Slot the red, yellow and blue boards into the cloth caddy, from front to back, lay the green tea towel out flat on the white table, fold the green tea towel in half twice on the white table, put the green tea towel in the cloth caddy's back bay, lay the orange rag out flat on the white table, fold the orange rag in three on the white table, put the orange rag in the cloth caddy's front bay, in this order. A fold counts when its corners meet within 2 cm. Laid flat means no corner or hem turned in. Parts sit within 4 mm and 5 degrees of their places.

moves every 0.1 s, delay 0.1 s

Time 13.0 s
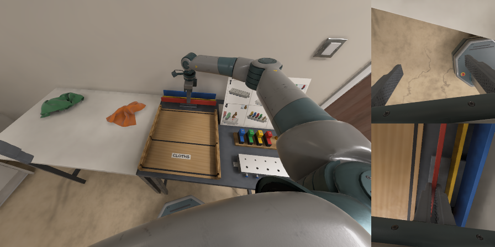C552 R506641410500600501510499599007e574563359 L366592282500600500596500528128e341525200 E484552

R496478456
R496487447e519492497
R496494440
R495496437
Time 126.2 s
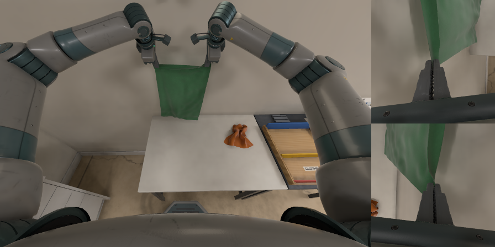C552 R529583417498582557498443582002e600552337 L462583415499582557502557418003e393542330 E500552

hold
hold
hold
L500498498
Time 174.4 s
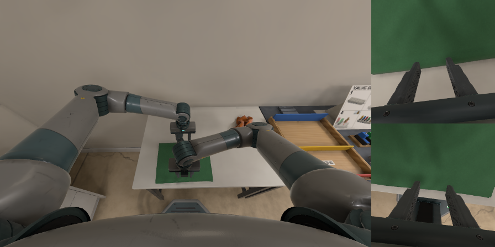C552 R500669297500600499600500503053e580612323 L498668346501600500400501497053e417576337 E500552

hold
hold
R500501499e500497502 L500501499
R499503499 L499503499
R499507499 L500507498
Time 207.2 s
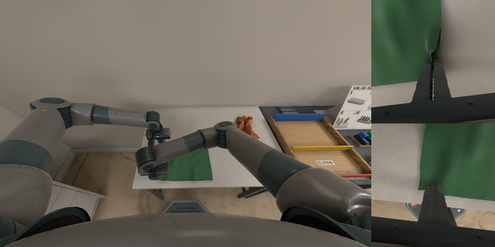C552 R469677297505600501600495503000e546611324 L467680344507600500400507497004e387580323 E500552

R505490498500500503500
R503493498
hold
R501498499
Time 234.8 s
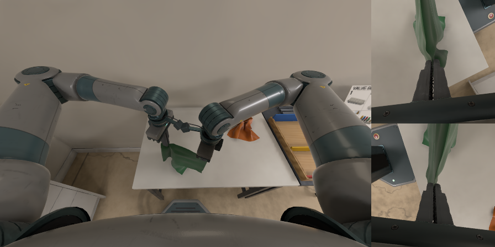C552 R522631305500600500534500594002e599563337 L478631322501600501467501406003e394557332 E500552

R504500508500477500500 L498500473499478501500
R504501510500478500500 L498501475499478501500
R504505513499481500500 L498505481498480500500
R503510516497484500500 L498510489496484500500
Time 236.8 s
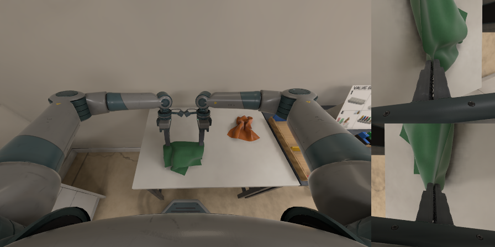C552 R523662339501592461498539592003e600577333 L475662339501592461502461408003e399578330 E500552

R498524526490500499500 L500523526491500500500
R499524526490500499500 L500522525490500500500
R499522525490500500500 L500522525490500500500
R500520523491500500500 L500520524491500500500
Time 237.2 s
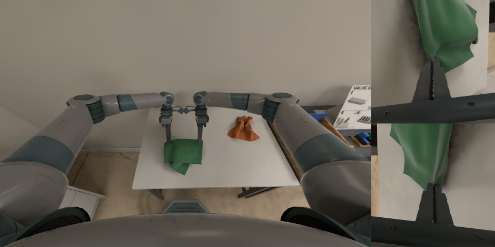C552 R523669348501587450498550587003e590583335 L475670347501587450502450413003e408584332 E500552

R500516518493500500500 L500516518493500500500
R501511512495500500500 L500512512495500500500
R501506506
hold
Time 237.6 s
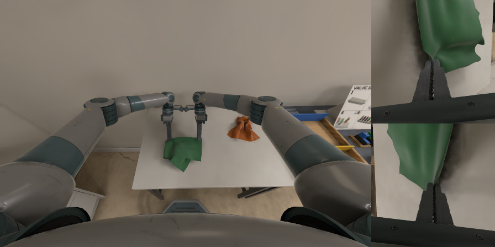C552 R523675354501582443498557582003e579587335 L475675353502582442502442418003e419588333 E500552

hold
hold
hold
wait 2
L499499499
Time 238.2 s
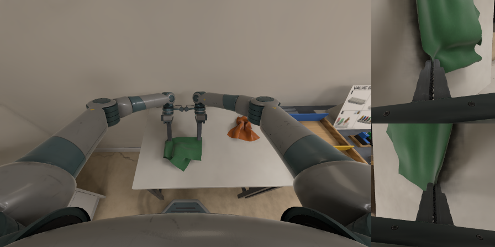C552 R523675354501582443498557582003e577588336 L475676353502582442502442418003e421589333 E500552

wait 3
R500498502500500499533 L499498503501500500533
R500496506 L499496507
R499491511500499500500 L500491512e512492505
R497486515502498500500 L501486516502501500500
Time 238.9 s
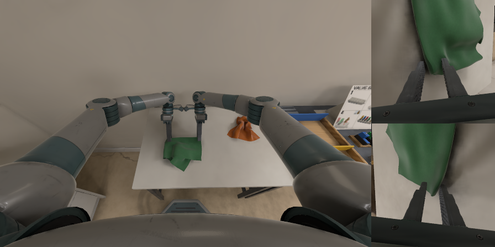C552 R523675355502582443498557582036e577588336 L475675355502582443502443418036e421589333 E500552

R496480514506495501500 L501481518507506500500
R495475510511491501500 L500477519511510500500
R493472503513488501500 L498476515514514499500
R490472496514487502500 L496476512514516498500
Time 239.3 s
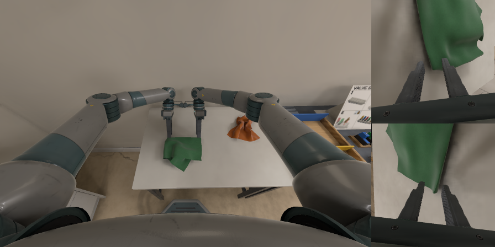C552 R522670360504585447494553585036e576584337 L475671360499585447498447415036e422584335 E500552

R489477490513484502500 L495480507512517497500
R489483487511482503500 L495485504509518496500
R489488483509480504500 L497489501507519495500
R489491479508480504500 L496490500506519495500
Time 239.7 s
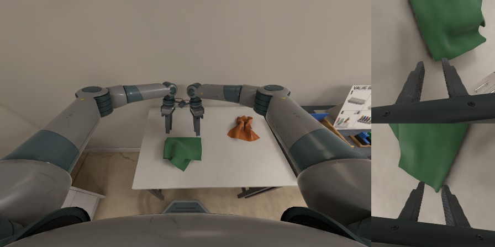C552 R519663358509592461478540589036e581577339 L474664364493592460481460411036e417577336 E500552

R488492476508480504500 L497490499506519495500e491490500
R487491475508479504500 L498490498506519495500
R486491475508479504500 L498491497505519494500
R485491474507479504500 L497492498505519494500
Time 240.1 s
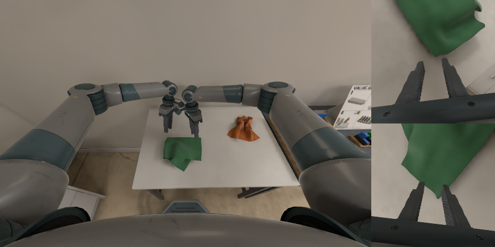C552 R515660352513595473457530585036e583574339 L473662364491594468460467414036e413574336 E500552

R485490474507479504500 L497492498505519494500
R484490473508479504500 L497493498506519495500
R484490473508479504500 L498493498506519495500
R484490473508479504500 L498494497506519495500
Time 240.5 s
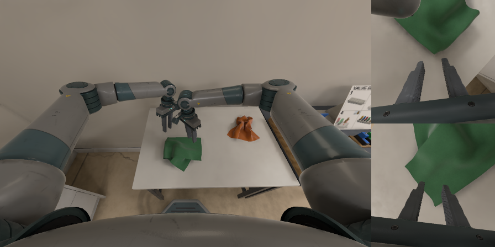C552 R510658344514598484437521575036e582572340 L472660363491597476441475423036e409572335 E500552

R484491476508480504500 L498494497506519494500
R482492480507480504500 L498495497505519494500e487494497
R477495483506479503500 L498495496503520494500
R471498485505478503500e474497505 L498496495502521495500
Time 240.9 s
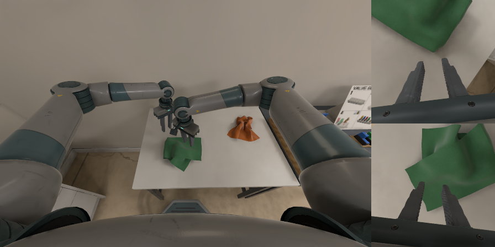C552 R505655337511599496421511560036e580570341 L471658363493598484425484436036e404571334 E500552

R465501488504478502500 L498497494501522495500
R462504490504478502500 L498498493500522495500
R460506491503478503500 L498499493500522494500
R459506491503478503500 L499501492500522494500
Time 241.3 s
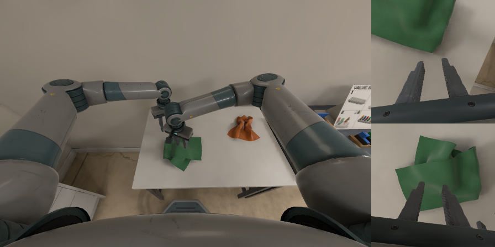C552 R495654333509600504409507540036e571568342 L470656362495599487411490455036e400569333 E500552

R459506492503478503500 L499502492500522494500
R460505492503478503500 L500503492500522495500
R463505493503479502500 L499503493500520495500
R468504494503482502500 L500503493500517496500
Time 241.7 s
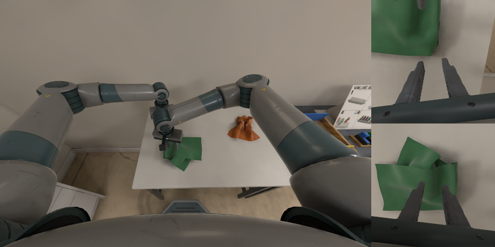C552 R482656330504600508401503517036e559569342 L470657360498599488402496478036e397569331 E500552

R476503496503486502500 L500502495500513497500
R484502497502490502500 L500500497500509498500
hold
R497500499 L501499499
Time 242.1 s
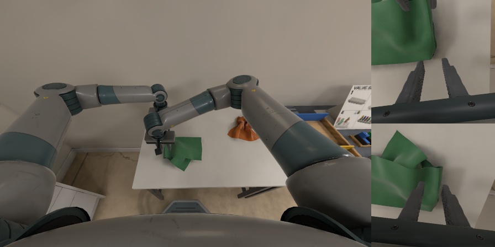C552 R473658329501599512400501500036e552570342 L470658358500599488400500495036e396570330 E500552

L501499499500501500500
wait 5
L502499499
hold
hold
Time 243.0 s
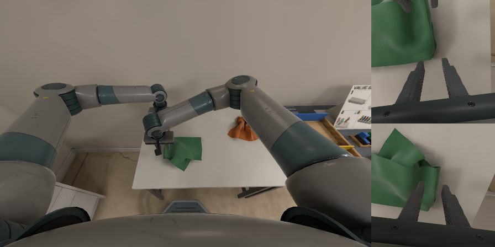C552 R472658329500599512400500497036e551570342 L470658358500599488400500497036e395570330 E500552

hold
R501500499 L501500498
R501501499500500499500 L501501497500500499500
R500504498500500498500 L501505496500500498500
R500507498500500497500 L501508496500500497500e496504496
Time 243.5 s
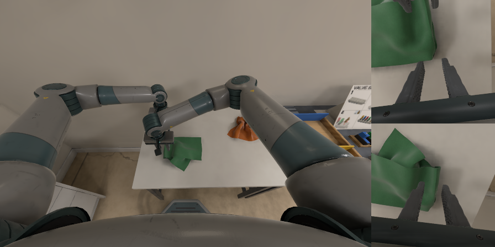C552 R472658329501599512400501497036e551570342 L470659358501599488400501497036e395570330 E500552

R500511498500500495500 L500512494500500495500
R500513498501500494500 L499516493500500494500
R500516497501500494500 L499518492500500494500
R500517496500500494500 L499518493500500494500
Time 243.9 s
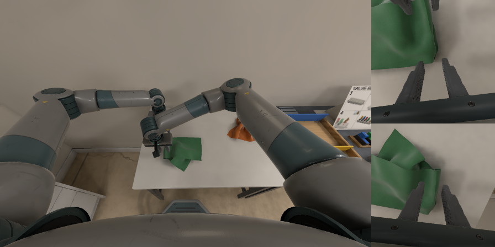C552 R472663329506599512400506497036e547572341 L470664356506599488400506497036e393574328 E500552

R500519497500500494500 L500518493500500494500
R500520498500500495500 L500518494500500495500
R501520498 L500519495
R501520498 L500519496
